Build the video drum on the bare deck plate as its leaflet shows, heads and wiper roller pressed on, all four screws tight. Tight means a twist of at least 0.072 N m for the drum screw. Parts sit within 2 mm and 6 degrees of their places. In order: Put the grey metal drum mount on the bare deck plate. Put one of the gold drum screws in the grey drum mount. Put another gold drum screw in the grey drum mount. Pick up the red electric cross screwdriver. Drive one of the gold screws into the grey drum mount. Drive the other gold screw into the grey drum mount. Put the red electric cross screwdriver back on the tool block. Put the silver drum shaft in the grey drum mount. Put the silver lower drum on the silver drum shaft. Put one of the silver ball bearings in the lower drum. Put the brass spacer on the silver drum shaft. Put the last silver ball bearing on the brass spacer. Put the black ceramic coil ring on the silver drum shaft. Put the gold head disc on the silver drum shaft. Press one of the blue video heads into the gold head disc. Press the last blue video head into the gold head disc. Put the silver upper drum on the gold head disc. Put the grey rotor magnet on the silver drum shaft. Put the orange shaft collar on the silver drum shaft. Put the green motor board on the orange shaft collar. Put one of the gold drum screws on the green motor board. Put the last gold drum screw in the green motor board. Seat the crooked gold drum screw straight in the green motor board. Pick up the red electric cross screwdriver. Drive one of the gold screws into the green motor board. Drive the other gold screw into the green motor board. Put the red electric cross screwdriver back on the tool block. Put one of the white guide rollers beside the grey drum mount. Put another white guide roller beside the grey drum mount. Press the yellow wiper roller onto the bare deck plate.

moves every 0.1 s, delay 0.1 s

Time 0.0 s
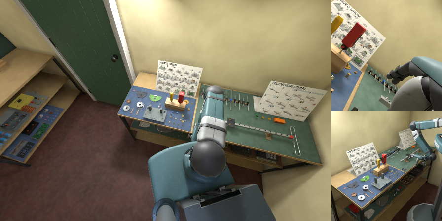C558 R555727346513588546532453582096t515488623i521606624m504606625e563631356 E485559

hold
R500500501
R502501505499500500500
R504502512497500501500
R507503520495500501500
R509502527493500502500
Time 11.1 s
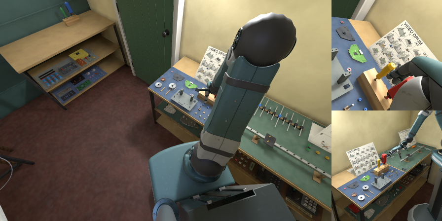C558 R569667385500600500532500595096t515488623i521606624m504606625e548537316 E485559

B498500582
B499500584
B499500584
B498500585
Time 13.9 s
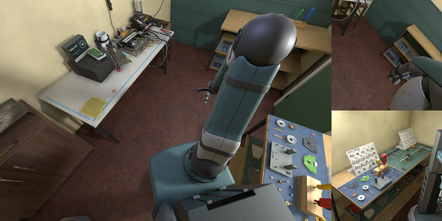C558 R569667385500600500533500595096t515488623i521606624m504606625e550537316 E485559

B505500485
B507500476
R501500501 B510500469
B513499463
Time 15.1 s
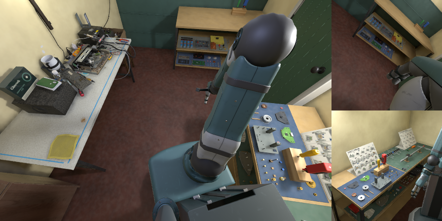C558 R570667385500600500533500594096t515488623i521606624m504606625e551537317 E485559

B528498421
B529498418
B529498416
B528497415
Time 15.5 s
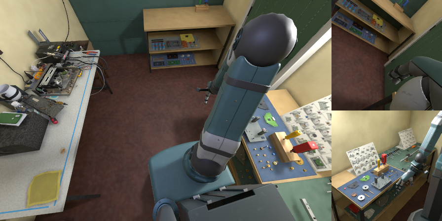C558 R570667385500600500533500594096t515488623i521606624m504606625e551537317 E485559

B529497416
B529497418
R501500500500500500500 B528498419
R501500500 B527498420
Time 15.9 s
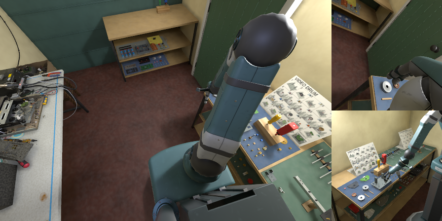C558 R570667385500600500533500594096t515488623i521606624m504606625e551537317 E485559

B527498422
B526498424
B525498428
B523498432
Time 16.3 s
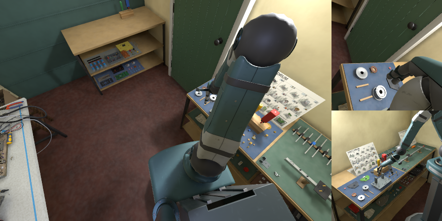C558 R570667385500600500533500594096t515488623i521606624m504606625e551537317 E485559

B521498438
R500500500 B519498444
B518498449
B516499455
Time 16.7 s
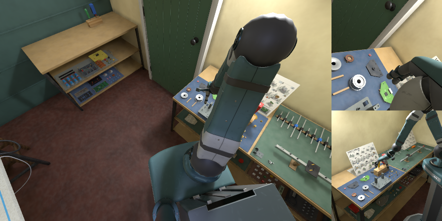C558 R570667385500600500533500594096t515488623i521606624m504606625e551537317 E485559

B513499461
R500500499 B511499468
B509499474
B506499482
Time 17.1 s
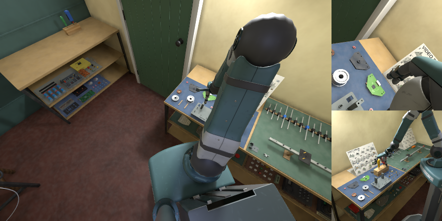C558 R569667385500600500533500594096t515488623i521606624m504606625e550537317 E485559

R499500500 B503499488
hold
hold
hold
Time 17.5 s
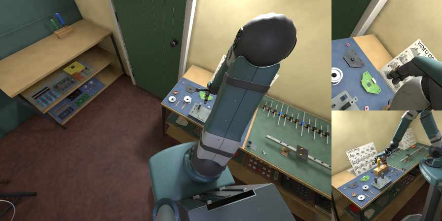C558 R569667385500600500533500595096t515488623i521606624m504606625e550537316 E485559

B500500500
E488495
E461486
E430474
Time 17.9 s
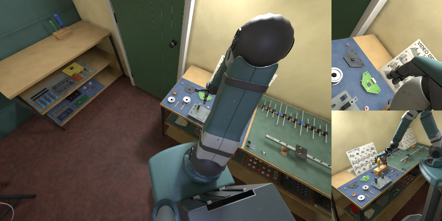C557 R562667388500600500528500596096t515488623i521606624m504606625e546537318 E483558

E408466
E405465
E425473
hold
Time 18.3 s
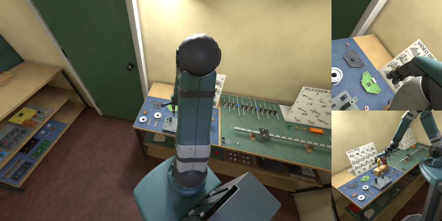C549 R502669397500600500491500600096t515488623i521606624m504606625e513539327 E461550

hold
hold
hold
hold
hold
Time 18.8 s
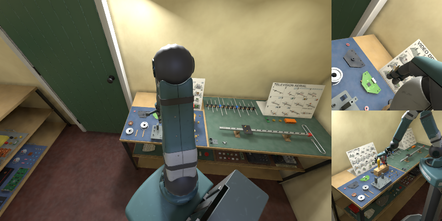C548 R491669397500600500484500599096t515488623i521606624m504606625e507540327 E457549

hold
Rm500499500
Ri498500500m500488501
Ri496500500m500457488
Ri495500500m501442464
Rm502457455
Ri498500500m502481466
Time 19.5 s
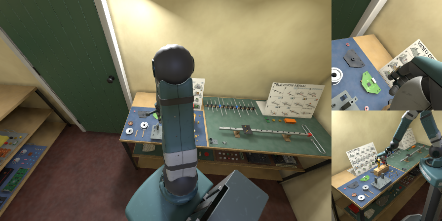C548 R491669397500600500484500599076t515488623i517605624m505553602e507540327 E457549

hold
Rm500498493
Rm500500496
R498500503m500500497
